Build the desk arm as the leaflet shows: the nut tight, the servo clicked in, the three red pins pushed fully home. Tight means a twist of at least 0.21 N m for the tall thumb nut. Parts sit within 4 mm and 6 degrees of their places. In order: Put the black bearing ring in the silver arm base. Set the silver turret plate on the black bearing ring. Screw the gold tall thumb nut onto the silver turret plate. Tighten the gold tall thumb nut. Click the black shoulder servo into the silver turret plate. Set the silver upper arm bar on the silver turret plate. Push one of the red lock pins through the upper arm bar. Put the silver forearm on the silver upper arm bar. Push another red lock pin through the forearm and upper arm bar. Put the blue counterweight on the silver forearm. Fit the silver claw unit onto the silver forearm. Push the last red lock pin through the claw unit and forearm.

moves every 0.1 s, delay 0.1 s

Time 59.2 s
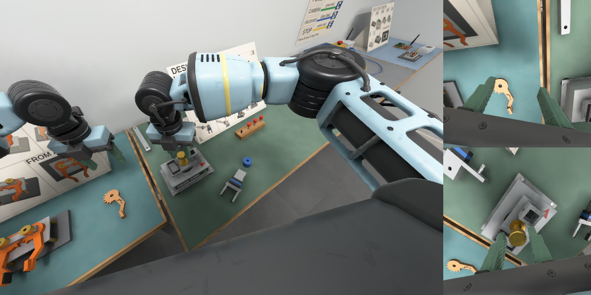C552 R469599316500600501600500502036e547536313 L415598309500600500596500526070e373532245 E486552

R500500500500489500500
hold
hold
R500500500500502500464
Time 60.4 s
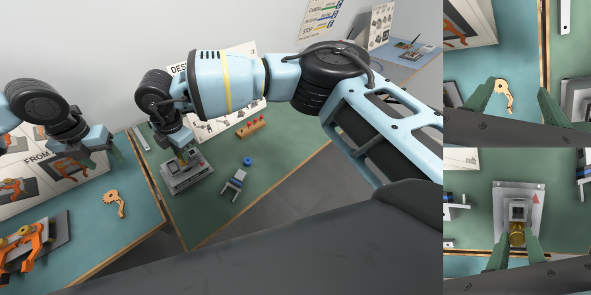C552 R470598316501600500572500430025e547534313 L416597308500600500596500526070e373532245 E486552

R500500500500548500500
R500500500500538500500
R500500500500527500500
R500500500500522500500
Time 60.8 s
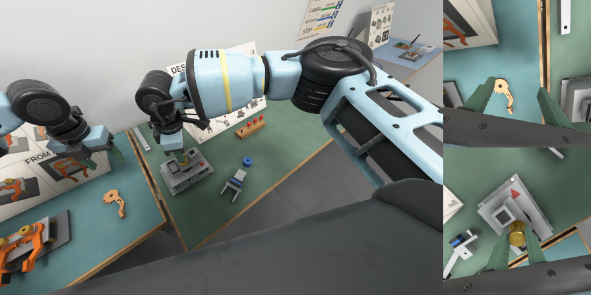C552 R470598316500600500521500402025e547533313 L415598309500600500596500526070e373532245 E486552

R500500500500521500500
R500500500500520500500
R499500500501520500500
R499500500501520500500e499495499
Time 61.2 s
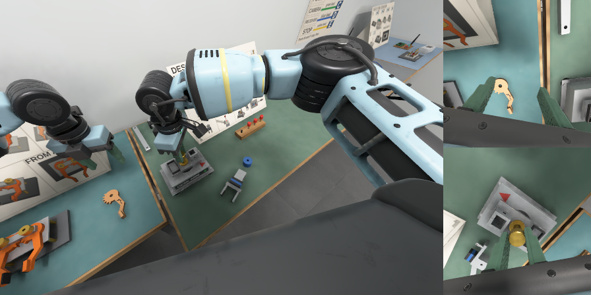C552 R470598316500600500488500401025e547532313 L415598309500600500596500526070e373532245 E486552

R500500500500520500500
R500500500500521500500
R500500500500520500500
R500500500500515500500
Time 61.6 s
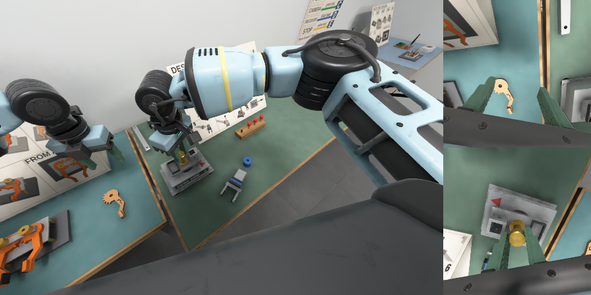C552 R470598315500600500455500411025e547531313 L416598308500600500596500526070e373532245 E486552

R500500500500495500500
hold
hold
hold
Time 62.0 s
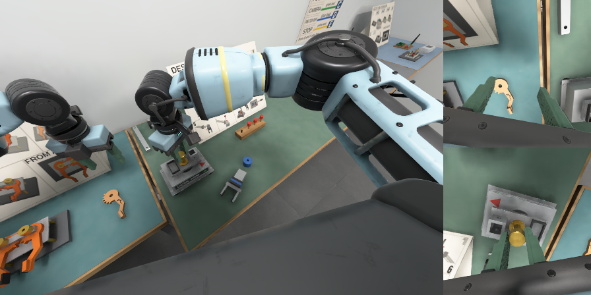C552 R470598315500600500456500410025e546531313 L416598308500600500596500526070e373532245 E486552

hold
R500500500500504500500
R500500500500509500500
R500500500500513500500
R500500500500514500500
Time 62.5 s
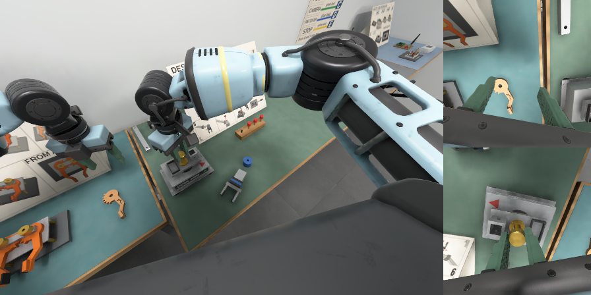C552 R470598315500600500449500414025e546531313 L415598308500600500596500526070e373532245 E486552

R500500500500514500500
R500500500500513500500
R500500500500509500500
hold
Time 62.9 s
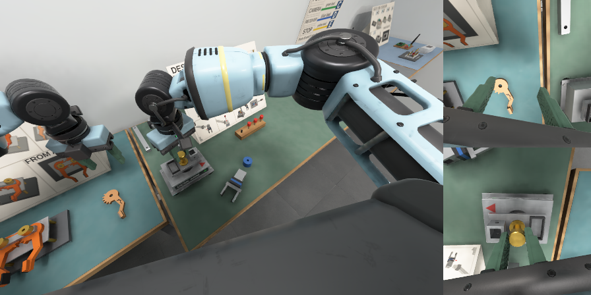C552 R470598315500600500434500425025e546531312 L416598308500600500596500526070e373532245 E486552

hold
R500500500500503500500
R500500500500506500500
R500500500500505500500
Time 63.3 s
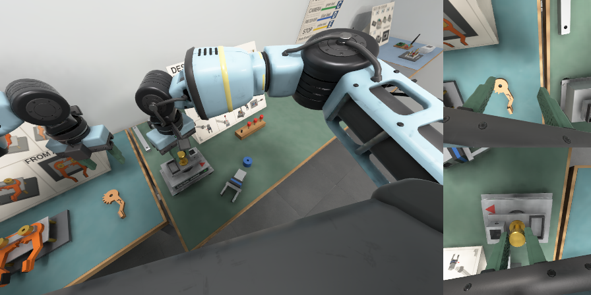C552 R470598315500600500431500427025e546531312 L416598308500600500596500526070e373532245 E486552

hold
hold
R500500500500501500513
hold
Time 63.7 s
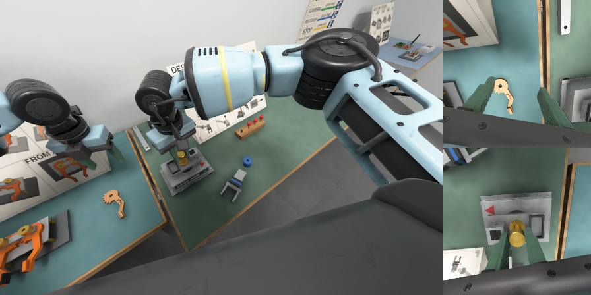C552 R470598315500600500429500429025e546530312 L416598308500600500596500526070e373532245 E486552

hold
hold
R500497500 L500499501501498500500
R500490500500499500500 L500498503502495499500
R500481500 L499494507505489497500
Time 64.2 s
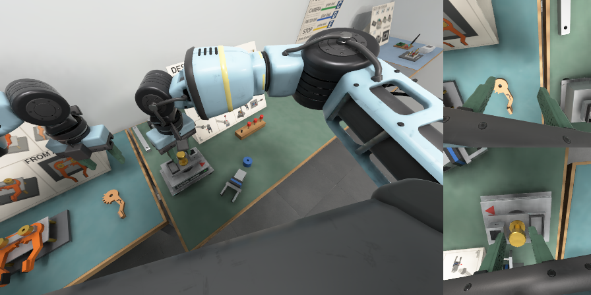C552 R470597315500600500429500430038e546530312 L416598309500600500596500527070e373532245 E486552

R500474500 L499490513508482495500
R500467500 L498486518511474493500
R500462500 L497483523513467490500
R500464500 L496480525514463486500e493498487
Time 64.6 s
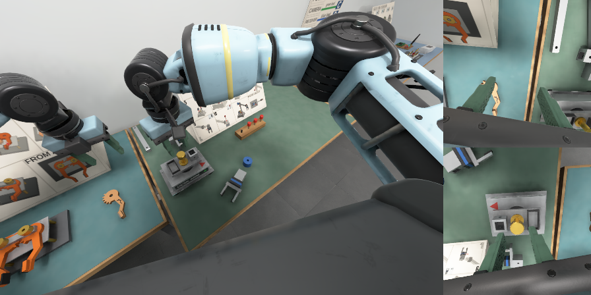C552 R470588315500600500429500429038e547525312 L415594313505599510588491546070e372532242 E486552

R500470500 L496479526514463484500
R500480500 L496479525513465483500
R500492500 L497481523511468481500
L497484520510474483500
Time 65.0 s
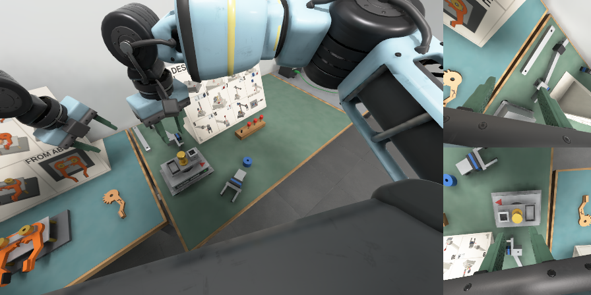C552 R470574315500600500429500429038e547519310 L413585325514592538541460582070e369533237 E486552

R500500500 L498488515507481487500
L498492509504488492500
L499497504502495496500
L500500500501499499500
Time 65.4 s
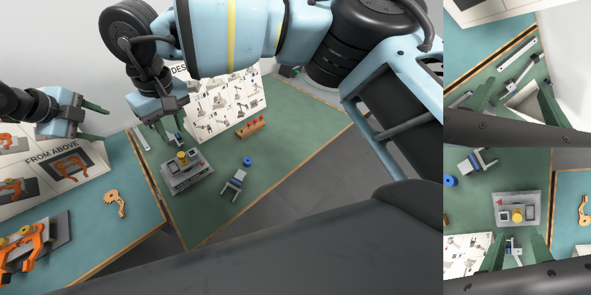C552 R470573315500600500429500429038e547518310 L412579332518583552506446584070e368534234 E486552

Le500496500
L500500500
hold
hold
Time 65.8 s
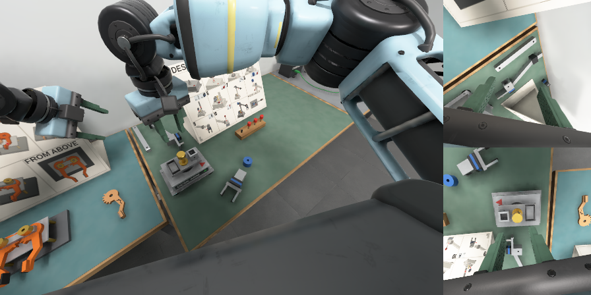C552 R470573315500600500429500429038e547518310 L412579332518583553504445584070e368533234 E486552

B500498498
B498491492
B496483485
B494476479
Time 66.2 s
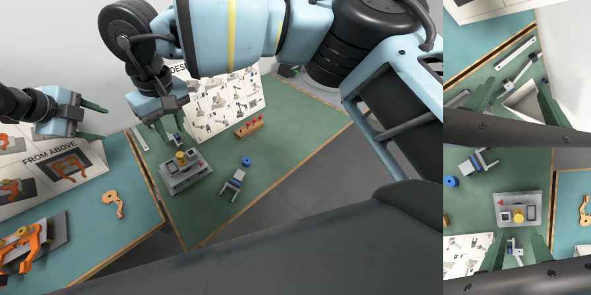C552 R470573315501600500429500429038e548518310 L412579332518583553504445584070e369533234 E486552

B494473476
B494473476
B495477480
B496484486
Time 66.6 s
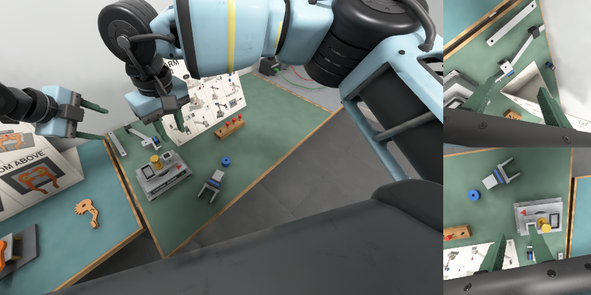C552 R470573315500600500429500429038e550518310 L412578332518583553504445584070e369533235 E486552

hold
hold
hold
hold
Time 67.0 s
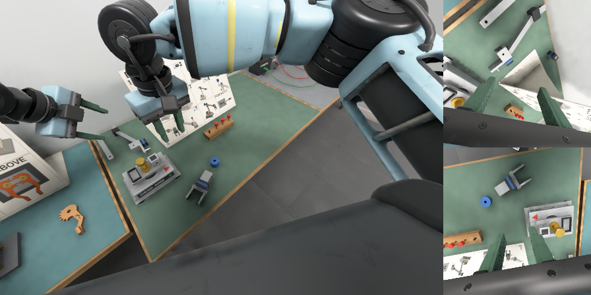C552 R470573315500600500429500429038e547518310 L412578332518583553504446584070e367533234 E486552

hold
hold
hold
hold
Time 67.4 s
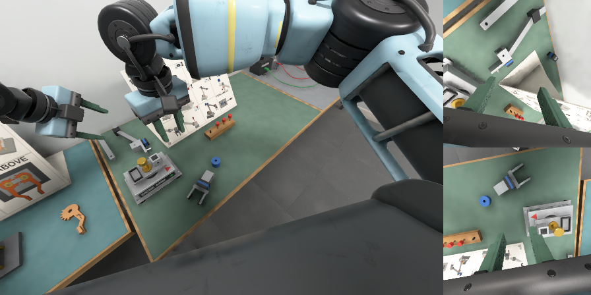C552 R470573315500600500429500429038e547518310 L412579332518583553504445584070e367533234 E486552

R500502500 L500503500e500508500
R500509500e500515504 L501509500e498527502
R500518501499500500500e500529507 L500518500499500500500e498544504
R500524501e500535507 L499525500e499552504
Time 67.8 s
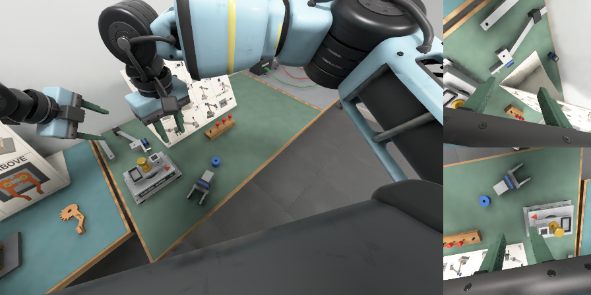C552 R470573315500600500429500429038e547520310 L412579332518583553504445584070e367537234 E486552

R500526501e500535507 L500526501e500552504
R500523500e500531506 L500523501e501546503
R501518500e500524504 L500517500e501536503
R500518500e500524504 L500517500e501536503
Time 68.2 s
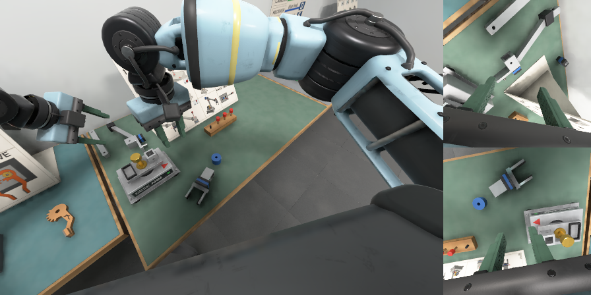C552 R470575312500600499429499429038e548525311 L413581329518583552504446584070e368550233 E486552

R500520500e499528505 L500520500501500500500e503542504
R500516500501500500500e499527504 L500517501e504542505
R500509500e499521503 L500509501e506536507
R500502500e499511502 L500502500e505523505
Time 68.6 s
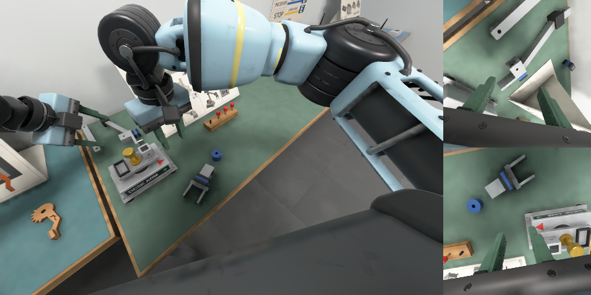C552 R471573310500600499429500429038e549527310 L413579326518583553504446584070e370557232 E486552

Le503508502
L500500500
hold
hold
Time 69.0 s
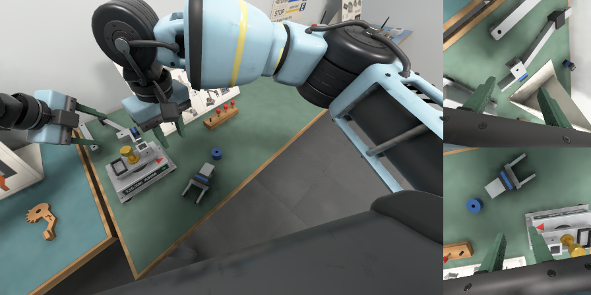C552 R471572309500600500429500429038e548528310 L413578326518583553504445584070e371561233 E486552

E507500
E529500
E559500
E583500
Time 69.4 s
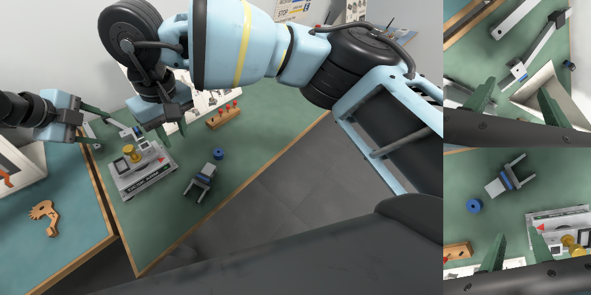C552 R474572310500600500427500432038e551528308 L417578329520583552507446584070e372561238 E488552

E587500
E568500
hold
hold
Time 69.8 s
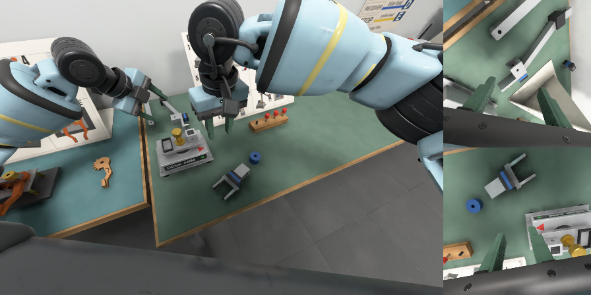C552 R503572315500600500408500460038e575528287 L455578352536583542535446576070e382561281 E508552

hold
hold
hold
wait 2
Le498496500
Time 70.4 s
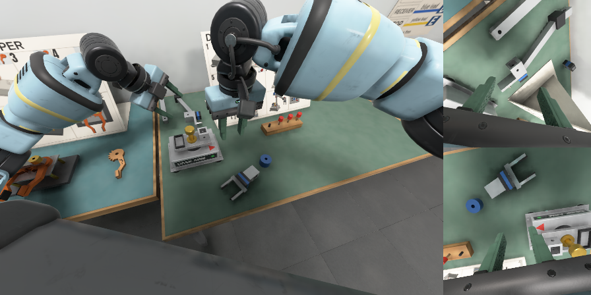C552 R508572315500600500406500466038e578528283 L462578354539583540539446574070e385561288 E511552

Le494487499
Le491480498
Le493478499
Le493480498
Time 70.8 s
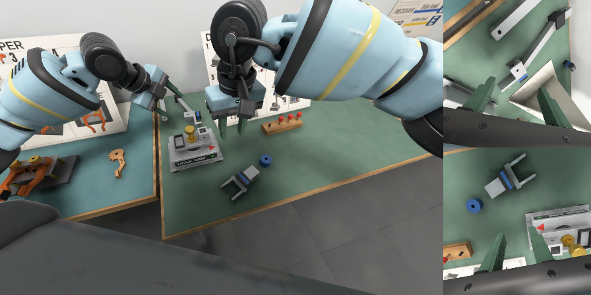C552 R508572315500600500406500466038e578528283 L462578354539583540539446574070e383556288 E511552

Le494480498
Le495480498
Le497481499
Le498482499
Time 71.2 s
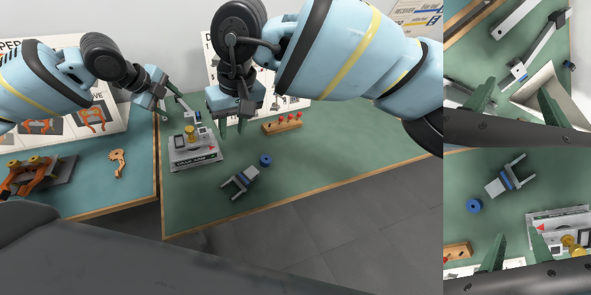C552 R508572315500600500406500466038e578528283 L462578354539583540539446574070e381547287 E511552

Le497482498
Le499481499
Le498483498
Le500482499
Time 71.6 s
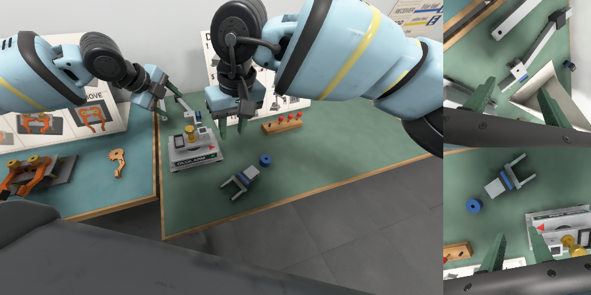C552 R508572315500600500406500466038e578528283 L462578354539583540539446574070e380539287 E511552

Re501500500 Le500481498
Le502479498
Le501482498
Le502486499
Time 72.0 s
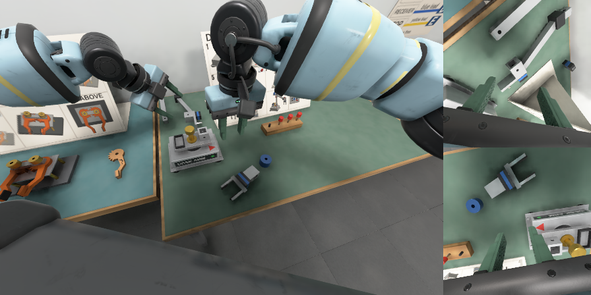C552 R508572315500600500406500466038e578528283 L463578354539583540539445574070e380530286 E511552

hold
L499501499
hold
hold
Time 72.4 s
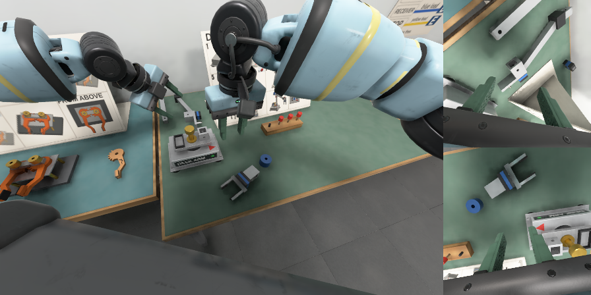C552 R508572315500600500406500466038e578528283 L462578354539583540539445574070e380527285 E511552

L501501502500499499466
L505503510499495495500
L510505519498489490500
L516507532496483483500
